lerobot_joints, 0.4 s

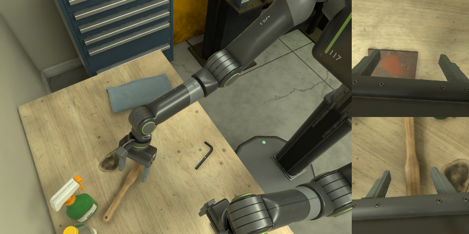R joints 51 6 37 24 -62 -33, 753 -151 56, 40 28 -87, 56 -83 0, 75. L joints 46 0 78 6 -112 13, 642 141 171, 16 -5 -99, 0 -100 5, 110. Torso joints 877. Camera 773 162 892, -25 -44 -86, -87 49 0
{"right_j1.pos": 51.1, "right_j2.pos": 6.1, "right_j3.pos": 37.5, "right_j4.pos": 24.4, "right_j5.pos": -61.7, "right_j6.pos": -32.6, "right_grip.pos": 68, "left_j1.pos": 45.7, "left_j2.pos": 0.2, "left_j3.pos": 77.7, "left_j4.pos": 5.6, "left_j5.pos": -111.5, "left_j6.pos": 12.9, "left_grip.pos": 100, "t1.pos": 876.6}

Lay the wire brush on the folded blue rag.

{"right_j1.pos": 52.9, "right_j2.pos": 5.7, "right_j3.pos": 27.7, "right_j4.pos": 26.3, "right_j5.pos": -53.6, "right_j6.pos": -36.0, "right_grip.pos": 68, "left_j1.pos": 45.7, "left_j2.pos": 0.2, "left_j3.pos": 77.7, "left_j4.pos": 5.5, "left_j5.pos": -111.6, "left_j6.pos": 12.9, "left_grip.pos": 100, "t1.pos": 876.6}
